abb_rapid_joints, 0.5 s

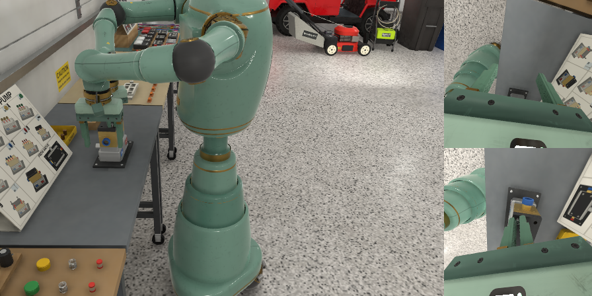R joints 93 -3 -110 87 -113 83 -35, 384 73 1007, 1 0 -100, 98 19 1, 9. L joints 106 66 -113 115 -118 92 -81, 399 329 1069, 0 0 -100, 98 -21 0, 77. Torso joints 440. Base. Camera 331 1276 1567, -24 -84 -49, -97 25 4
T_ROB_R: MoveAbsJ [93.1,-2.9,-109.7,86.7,-113.2,83.5,-35.3], vmax, fine, tool0;
T_ROB_R: g_MoveTo 8.7;
T_ROB_L: MoveAbsJ [105.7,66.4,-113.4,115.3,-118.0,92.0,-81.4], vmax, fine, tool0;
T_ROB_L: g_MoveTo 76.9;
Set_torso [440.2];
Set_base [0.0,0.0,0.0];

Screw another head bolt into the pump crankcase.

T_ROB_R: MoveAbsJ [89.0,-1.6,-104.8,86.7,-119.9,89.6,21.5], vmax, fine, tool0;
T_ROB_R: g_MoveTo 6.9;
T_ROB_L: MoveAbsJ [105.7,66.5,-113.4,115.4,-118.0,92.0,-81.3], vmax, fine, tool0;
Set_base [0.0,-0.1,0.0];
